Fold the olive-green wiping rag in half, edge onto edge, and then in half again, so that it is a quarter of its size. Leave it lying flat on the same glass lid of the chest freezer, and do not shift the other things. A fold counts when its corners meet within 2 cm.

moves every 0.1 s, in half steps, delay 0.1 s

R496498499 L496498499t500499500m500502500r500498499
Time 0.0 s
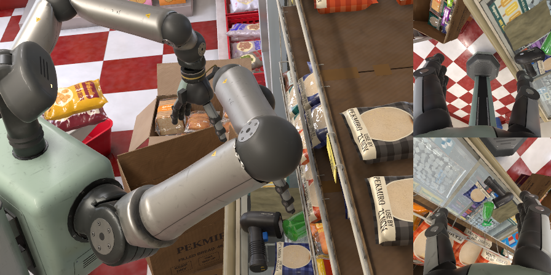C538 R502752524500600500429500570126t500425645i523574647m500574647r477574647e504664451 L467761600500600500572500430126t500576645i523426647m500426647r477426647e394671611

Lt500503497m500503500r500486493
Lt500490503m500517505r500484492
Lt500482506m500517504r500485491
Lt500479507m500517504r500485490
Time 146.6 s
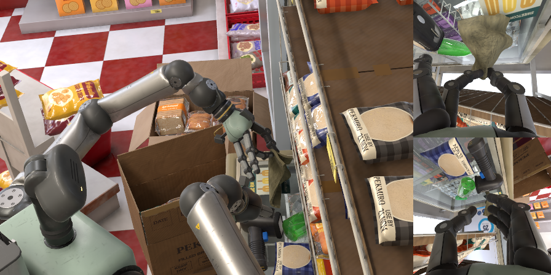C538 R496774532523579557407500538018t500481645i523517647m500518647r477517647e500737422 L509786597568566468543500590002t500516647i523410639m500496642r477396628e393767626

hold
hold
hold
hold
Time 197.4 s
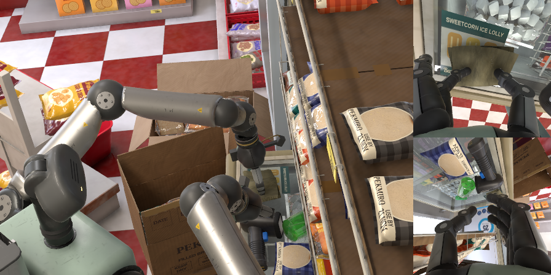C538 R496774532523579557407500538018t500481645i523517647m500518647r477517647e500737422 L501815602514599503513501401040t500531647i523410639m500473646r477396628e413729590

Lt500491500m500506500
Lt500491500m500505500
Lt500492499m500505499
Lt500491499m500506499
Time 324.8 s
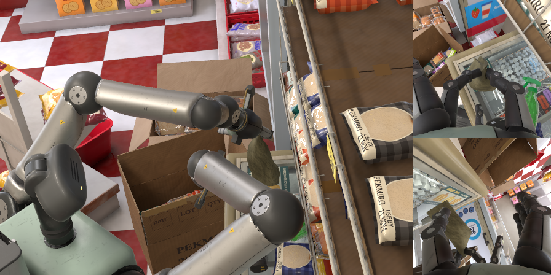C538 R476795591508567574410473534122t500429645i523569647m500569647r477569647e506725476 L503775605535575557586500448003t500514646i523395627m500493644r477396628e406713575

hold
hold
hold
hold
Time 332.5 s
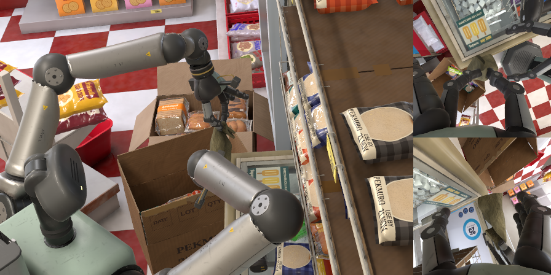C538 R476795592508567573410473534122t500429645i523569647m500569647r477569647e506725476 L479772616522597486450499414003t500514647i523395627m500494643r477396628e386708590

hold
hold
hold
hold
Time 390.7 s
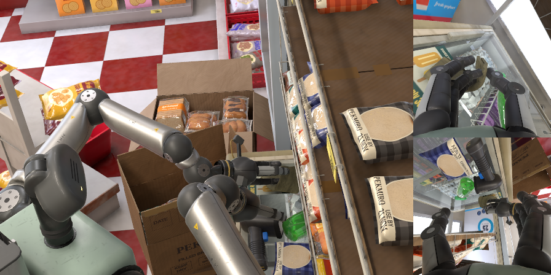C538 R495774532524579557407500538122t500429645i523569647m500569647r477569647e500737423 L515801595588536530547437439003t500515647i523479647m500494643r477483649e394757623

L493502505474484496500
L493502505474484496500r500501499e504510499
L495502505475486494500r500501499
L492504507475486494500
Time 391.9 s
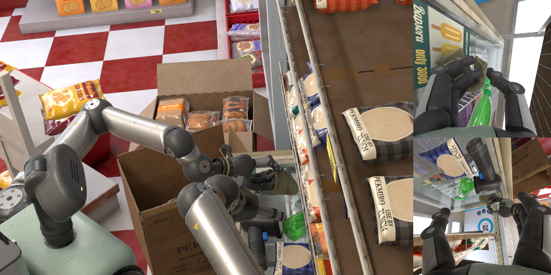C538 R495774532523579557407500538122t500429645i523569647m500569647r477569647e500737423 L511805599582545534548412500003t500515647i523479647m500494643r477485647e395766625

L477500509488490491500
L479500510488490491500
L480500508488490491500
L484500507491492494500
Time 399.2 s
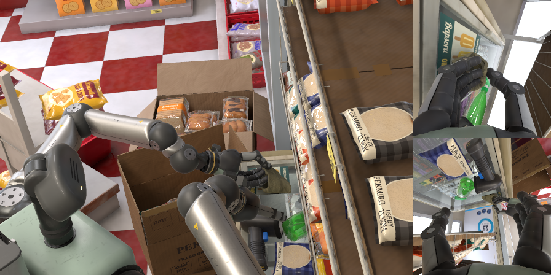C538 R495774532524579557407500538122t500429645i523569647m500569647r477569647e501737423 L504807604586546523544411513003t500515647i523489647m500494643r477490647e380773632

L500498498
L502498498
L502500498
L502500498500500502500
L500502498499500504500
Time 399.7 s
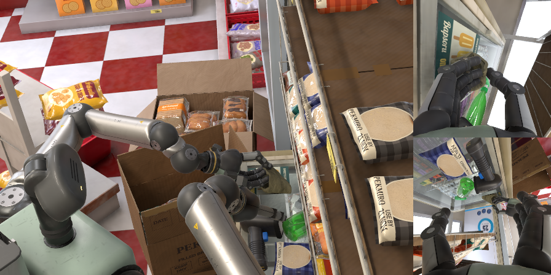C538 R495774532524579557407500538122t500429645i523569647m500569647r477569647e501737423 L505807604586546523544411513003t500515647i523489647m500494643r477490647e381773632

L498502498499500506500
L496504499499500506500
L494502501498500508500
L494502501498500508500
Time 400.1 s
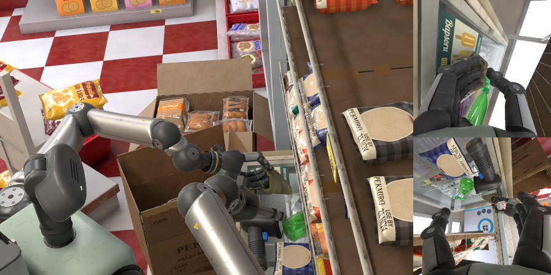C538 R495774532524579557407500538122t500429645i523569647m500569647r477569647e501737423 L505808604584549523547413514003t500515647i523489647m500494643r477490647e382772631

L494502501498502508500
L492502498498502510500
L492502498498502510500
hold
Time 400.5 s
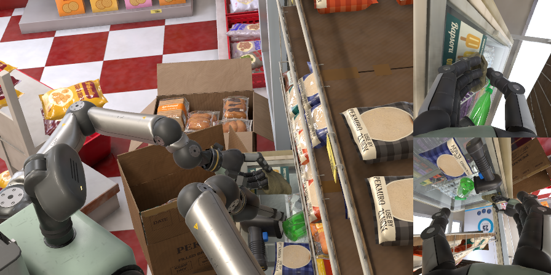C538 R495774532524579557407500538122t500429645i523569647m500569647r477569647e501737423 L504809604581555521553416515003t500515647i523489647m500494643r477490647e383771631

hold
hold
L496498499499500504500
L494500499498500508500
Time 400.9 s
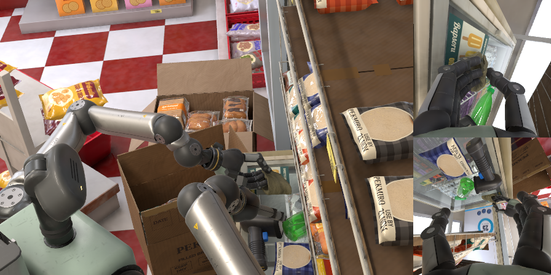C538 R495774532524579557407500538122t500429645i523569647m500569647r477569647e501737423 L504809604580557521555418515003t500515647i523489647m500494643r477490647e384770631

L492500498498502508500
L492500500498502510500
L492500500498502510500
L492500498498500510500
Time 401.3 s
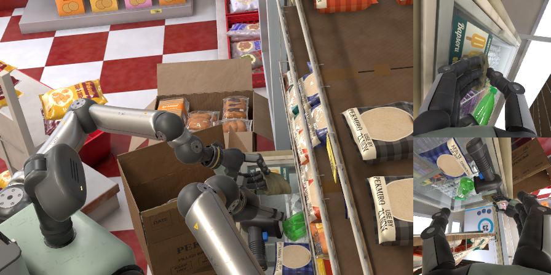C538 R495774532524579557407500538122t500429645i523569647m500569647r477569647e501737423 L503810603577561519559421515003t500515647i523489647m500494644r477490647e385768630

L492500498496500509500
L492498498498502510500
hold
L498498500500500502500
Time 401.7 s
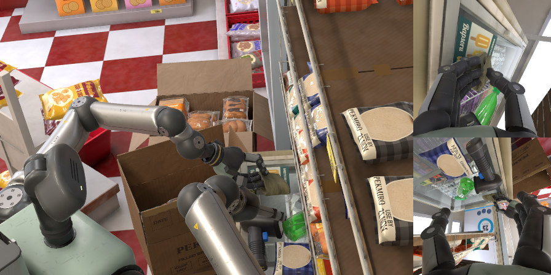C538 R495774532524579557407500538122t500429645i523569647m500569647r477569647e501737423 L501810603572568517566426516003t500515647i523489647m500494644r477490647e387766629

L498500500
hold
hold
L498496500501500494500
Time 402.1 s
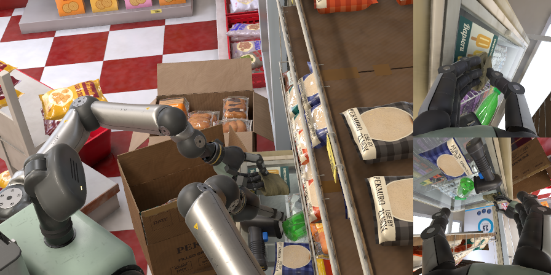C538 R495774532524579557407500538122t500429645i523569647m500569647r477569647e501737423 L501810603571569517567427516003t500515647i523489647m500494644r477490647e387766629

L498494500502498490500
L500494502503498488500
L500494500503498488500
L500494500503498488500
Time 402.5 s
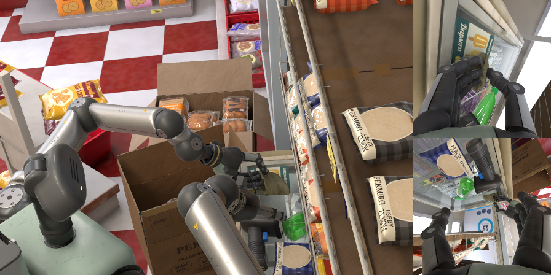C538 R495774532523579557407500538122t500429645i523569647m500569647r477569647e501737423 L501809603574564519562423516003t500515647i523489647m500494644r477490647e385767630

L500492500503498488500
L500494500503500488500
L500494500503500488500
L502494500503498488500
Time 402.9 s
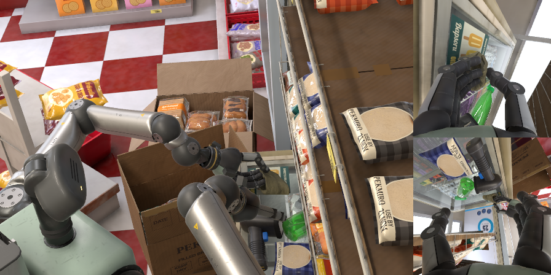C538 R495774532523579557407500538122t500429645i523569647m500569647r477569647e501737423 L502808604580556521555417515003t500515647i523489647m500494644r477490647e383769631

L502492500503498488500
L502494500502498490500
L502496500502498490500
L504496499502500490500
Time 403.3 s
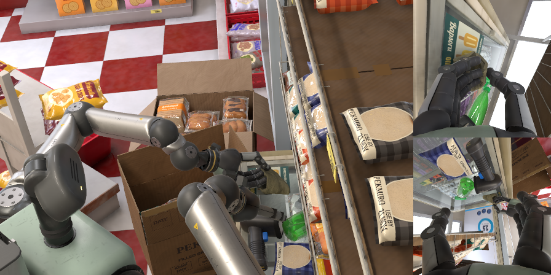C538 R495774532523579557407500538122t500429645i523569647m500569647r477569647e501737423 L503807604584550523548413514003t500515647i523489647m500494643r477490647e382772632

L504494499502500492500
hold
L498498498500500498500
L498498500
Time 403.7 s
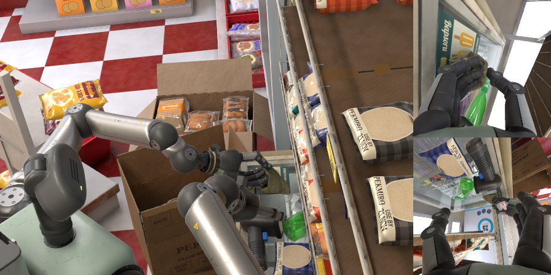C538 R495774532524579557407500538122t500429645i523569647m500569647r477569647e501737423 L504806604586546524544411513003t500515647i523489647m500494643r477490647e381774632

hold
hold
L498498500
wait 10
L500498500
L502498498
L502498498
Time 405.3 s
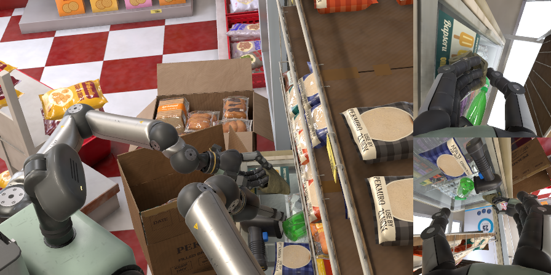C538 R495774532524579557407500538122t500429645i523569647m500569647r477569647e501737423 L505806604586546524544411513003t500515647i523489647m500494643r477490647e381774632

L502498500
L502500500
hold
L498502500
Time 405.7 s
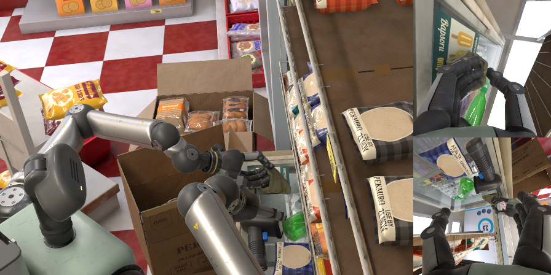C538 R495774532524579557407500538122t500429645i523569647m500569647r477569647e501737423 L505806604586546524544411513003t500515647i523489647m500494643r477490647e382774632

L498504500
L498504500e502494500
L498502500500500502500e504494499
Le502498498
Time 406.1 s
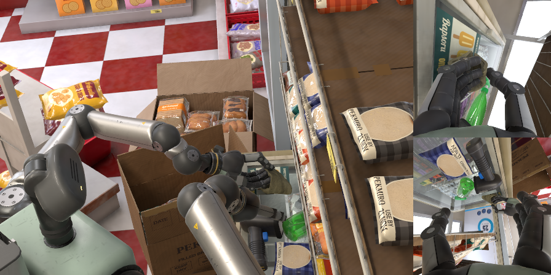C538 R495774532523579557407500538122t500429645i523569647m500569647r477569647e500737423 L506808604586546524544411513003t500515647i523489647m500494643r477490647e382774632

hold
hold
hold
L496498501
L494498501500500502500
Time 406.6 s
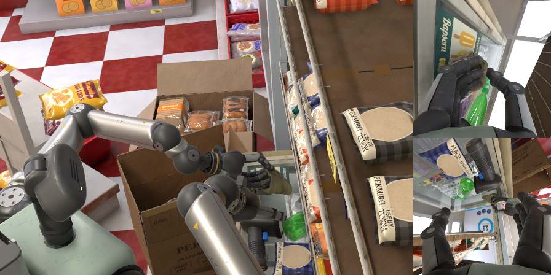C538 R495774532524579557407500538122t500429645i523569647m500569647r477569647e500737423 L506808604585547523545412513003t500515647i523489647m500494643r477490647e382773632

L494498499499500504500
L494496499499500504500
L494498501499500506500
L494500501499500506500
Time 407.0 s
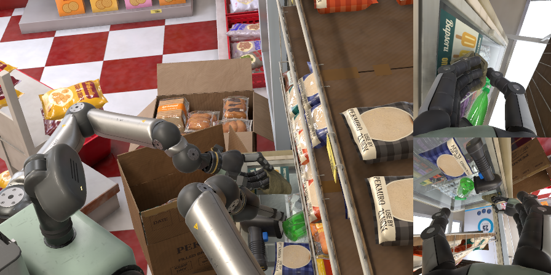C538 R495774532524579557407500538122t500429645i523569647m500569647r477569647e500737423 L505808604584549523547413514003t500515647i523489647m500494643r477490647e382772631

L496500499499502506500
L496500499499502506500
L496500499
hold
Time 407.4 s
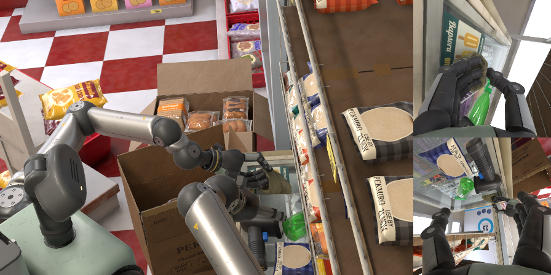C538 R495774532524579557407500538122t500429645i523569647m500569647r477569647e500737423 L504808604582553522551415514003t500515647i523489647m500494643r477490647e383771631

hold
L498500500
L498502500
L498502500
L498502500
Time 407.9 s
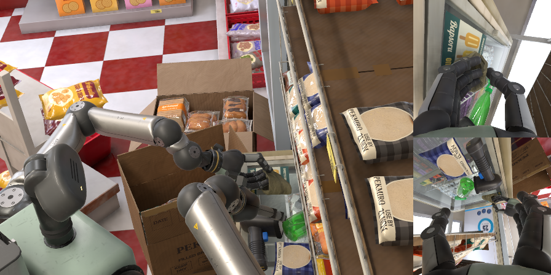C538 R495774532524579557407500538122t500429645i523569647m500569647r477569647e500737423 L504809604582553522551415514003t500515647i523489647m500494643r477490647e383771631

L500500500
L502500500
L502498500
L502498500
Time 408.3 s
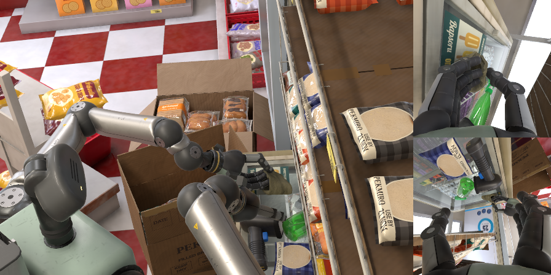C538 R495774532524579557407500538122t500429645i523569647m500569647r477569647e500737423 L505809604582553522551415514003t500515647i523489647m500494643r477490647e384772631

hold
L502498500
L502498502
L502498502
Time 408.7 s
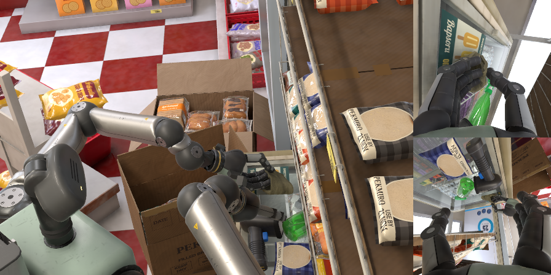C538 R495774532524579557407500538122t500429645i523569647m500569647r477569647e500737423 L506809604582553522551415514003t500515647i523489647m500494643r477490647e384772631

L502498500
L502498500
hold
hold
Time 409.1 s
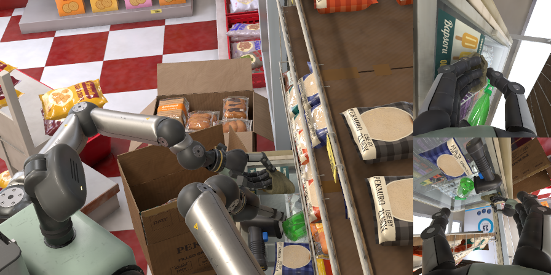C538 R495774532524579557407500538122t500429645i523569647m500569647r477569647e500737423 L507809604582553522551415514003t500515647i523489647m500494643r477490647e385772631

hold
Lt500490496
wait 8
Lm500501501
hold
Lm500501501
Lm500501501
Lm500501501
Lm500501501
hold
hold
hold
Lt500491496
hold
hold
Lt500492496
hold
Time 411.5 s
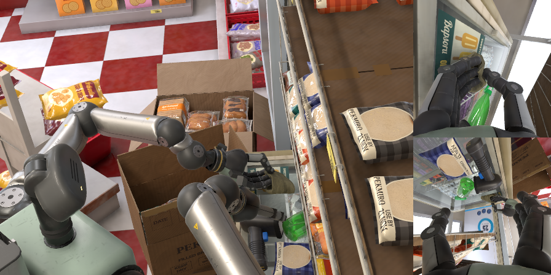C538 R495774532524579557407500538122t500429645i523569647m500569647r477569647e500737423 L507809604582553522551415514003t500508644i523489647m500487648r477490647e385772631

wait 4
L498496500499500504500
L500492500498500508500
L500492500498500510500
L498496500497500512500
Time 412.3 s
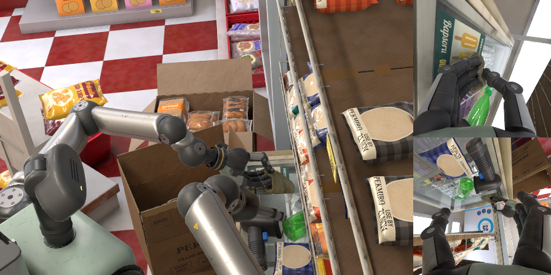C538 R495774532524579557407500538122t500429645i523569647m500569647r477569647e500737423 L507809604580556521554417515003t500508644i523489647m500487648r477490647e386770630

L496498499495500513500
L496498501495500513500
L496496499497500512500
L496498499497500512500
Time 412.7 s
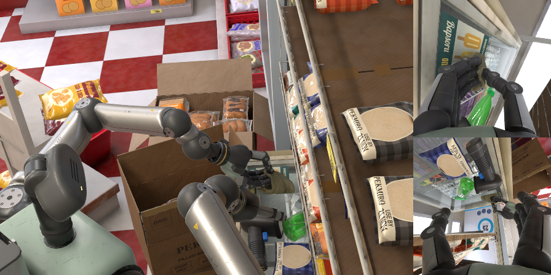C538 R495774532524579557407500538122t500429645i523569647m500569647r477569647e500737423 L507809604574564519562423517003t500508644i523489647m500487648r477490647e389767628

L496500499497500512500
L494500499497500514500
L494498499497500514500
L496498499497502512500
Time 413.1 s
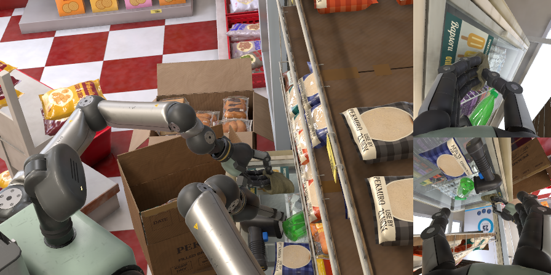C538 R495774532524579557407500538122t500429645i523569647m500569647r477569647e500737423 L506809604568572518569430519003t500507644i523489647m500487648r477490647e392764626

hold
L496498501500500502500
hold
hold
